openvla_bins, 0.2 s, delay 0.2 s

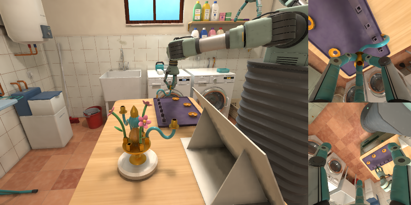R 586 -512 909, 2 93 37, -88 19 -43, 142, tips 0 -82 147, 71 41 147, -71 41 147. L 120 -113 1070, -6 93 36, -100 -6 -2, 13, tips 0 14 146, 12 -8 146, -12 -8 146. Base. Camera 452, -2 -93 -38

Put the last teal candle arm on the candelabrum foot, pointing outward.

128 128 128 128 128 128 255 128 128 128 128 128 128 128 128 128 107 132 98 122 146 137 35 128 128 128 128 128 128 128 128 128 128 128 128
